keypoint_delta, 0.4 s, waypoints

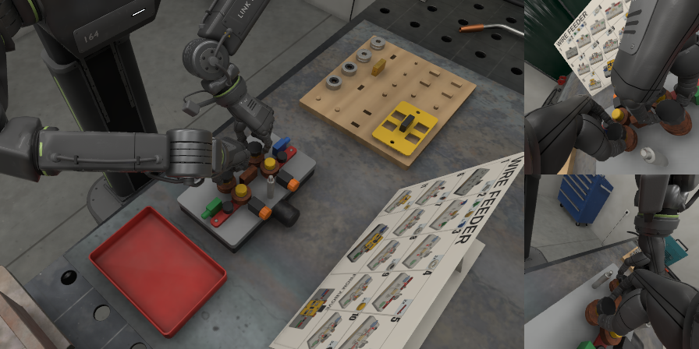R -72 677 479, 0 100 0, 48 0 88, 14, tips 14 21 104, 12 58 106, 5 38 53, -8 34 48, -18 34 43. L -17 677 544, -1 100 -1, -91 0 41, 14, tips 14 -21 104, 12 -58 105, 5 -38 53, -8 -35 48, -18 -34 44. Base. Camera 778, 0 82 58, 100 0 0

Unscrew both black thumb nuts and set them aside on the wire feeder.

R500500499488501505512500498t501498500i500502500m500499501r500499501l500500501 L500499500503500513498499489t500501500i500499500m500501501r500501501l500501501 B500500500
